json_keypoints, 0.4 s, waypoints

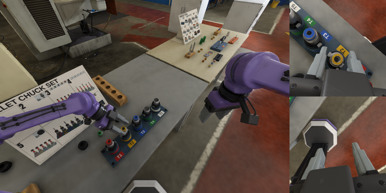R 356 -248 1103, 1 0 -100, 19 -98 0, 59. L 371 97 982, -10 -64 -77, -99 16 0, 45. Base. Head 0 49. Camera 128 0 1474, 66 0 -75, 0 -100 0
{"right": {"points": [354.7, -247.9, 1223.4, 347.9, -209.1, 1103.3, 363.1, -286.8, 1103.5]}, "left": {"points": [382.6, 173.1, 1074.0, 338.8, 102.0, 982.0, 402.7, 91.7, 982.3]}, "base": [0.0, 0.0, 0.000], "head": [-0.001, 0.849]}

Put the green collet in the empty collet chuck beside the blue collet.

{"right": {"points": [354.7, -247.8, 1223.5, 347.8, -208.9, 1103.4, 363.1, -286.6, 1103.5]}, "left": {"points": [385.8, 200.9, 1112.4, 342.8, 133.7, 1017.0, 407.1, 126.2, 1015.4]}, "base": [-0.3, 0.0, 0.000]}
